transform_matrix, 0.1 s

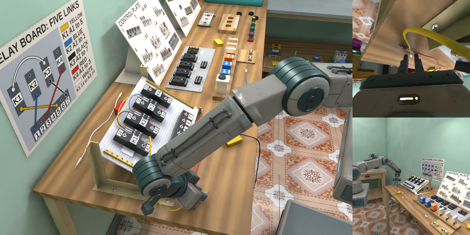R 484 354 19, -28 -56 -78, 89 -45 0, 16. Base. Camera 298 831 708, 36 -68 -64, -88 -47 -1
matrix: 0.349 0.893 -0.284 0.484 0.692 -0.450 -0.564 0.354 -0.632 0.000 -0.775 0.019; gripper: 0.016
base: 0.000 0.000 0.000

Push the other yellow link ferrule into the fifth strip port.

matrix: 0.349 0.893 -0.284 0.484 0.692 -0.450 -0.564 0.355 -0.631 0.000 -0.776 0.017
